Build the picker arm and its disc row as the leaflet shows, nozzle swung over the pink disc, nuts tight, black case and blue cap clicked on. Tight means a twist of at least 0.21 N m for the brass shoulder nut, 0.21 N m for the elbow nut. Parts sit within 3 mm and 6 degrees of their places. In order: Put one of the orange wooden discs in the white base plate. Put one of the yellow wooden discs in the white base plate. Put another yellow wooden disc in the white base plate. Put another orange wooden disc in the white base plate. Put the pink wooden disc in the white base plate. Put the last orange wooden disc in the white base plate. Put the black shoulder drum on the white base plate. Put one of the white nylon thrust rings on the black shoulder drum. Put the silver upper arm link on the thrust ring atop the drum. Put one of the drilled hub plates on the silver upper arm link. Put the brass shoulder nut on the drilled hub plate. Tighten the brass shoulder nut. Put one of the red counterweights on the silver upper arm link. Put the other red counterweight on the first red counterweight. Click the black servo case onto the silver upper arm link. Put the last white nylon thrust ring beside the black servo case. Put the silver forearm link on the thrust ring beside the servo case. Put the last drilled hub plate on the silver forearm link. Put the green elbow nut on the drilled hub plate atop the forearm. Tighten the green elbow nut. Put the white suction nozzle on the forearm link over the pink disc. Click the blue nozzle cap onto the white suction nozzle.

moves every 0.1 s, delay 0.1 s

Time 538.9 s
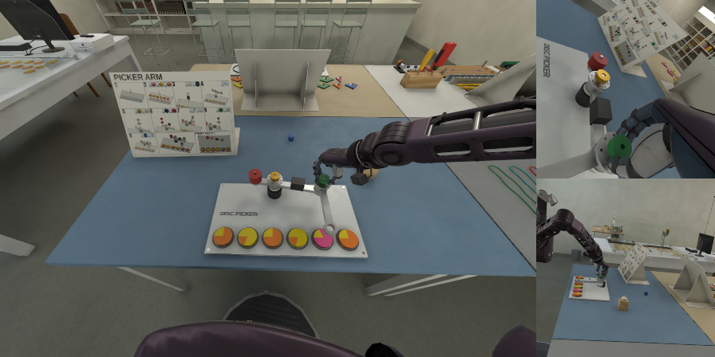C550 R538595330500600500437500577022t512522604i520557605m505557605r492535548l482534543e591512274

R499499500501534500500e517534503
R499499500501540500500e507532511
R499500500500548499500
R499499500500553500500e474500528
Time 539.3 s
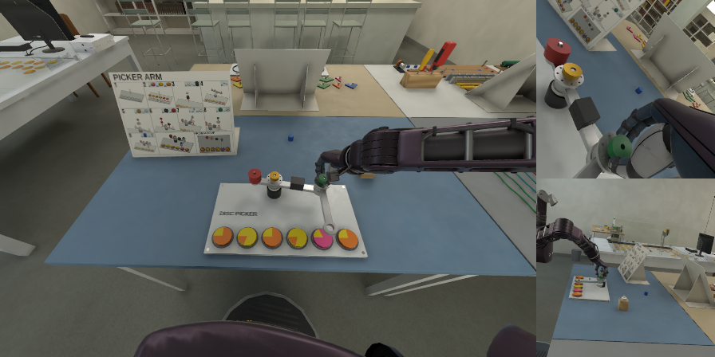C550 R538594330500600500479500598022t512522604i520557605m505557605r491535547l482535543e596523276

R498499500500555500500e459483531
R498500500500555499500e444468529
R499500500499555499500e431461524
R499499499499555498500e428462516
